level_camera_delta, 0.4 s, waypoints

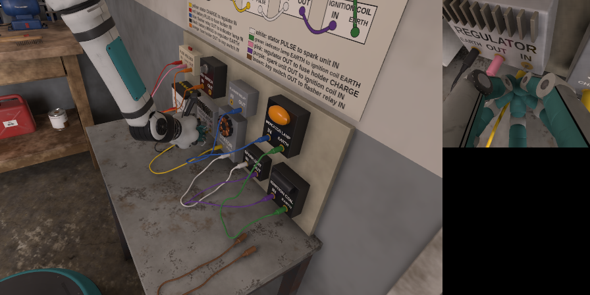R -44 487 738, 44 53 73, 15 76 -64, 7, tips 0 -12 146, 7 -3 144, 7 9 146, -5 10 145, -9 -5 145. Base. Camera 553, 3 59 80, 100 -5 0

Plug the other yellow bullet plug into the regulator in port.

R504499503500500500493t500508496i493503495m493491494r505490494l510505494
